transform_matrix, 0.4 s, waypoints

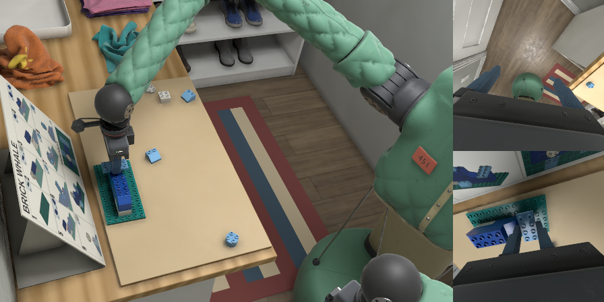R 751 -547 68, 0 0 -100, -37 -93 0, 31. L 718 151 241, 0 0 -100, 0 -100 0, 110. Camera 1238 229 1134, -52 -45 -73, -75 64 14
right matrix: 0.930 -0.368 0.001 0.751 -0.368 -0.930 -0.003 -0.547 0.002 0.003 -1.000 0.068; gripper: 0.031
left matrix: 1.000 0.000 -0.001 0.718 0.000 -1.000 0.002 0.151 -0.001 -0.002 -1.000 0.241; gripper: 0.110

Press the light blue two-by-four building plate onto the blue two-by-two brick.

right matrix: 0.930 -0.369 0.000 0.750 -0.369 -0.930 -0.001 -0.547 0.000 0.001 -1.000 0.065; gripper: 0.046
left matrix: 1.000 0.000 -0.001 0.719 0.000 -1.000 0.002 0.151 -0.001 -0.002 -1.000 0.240
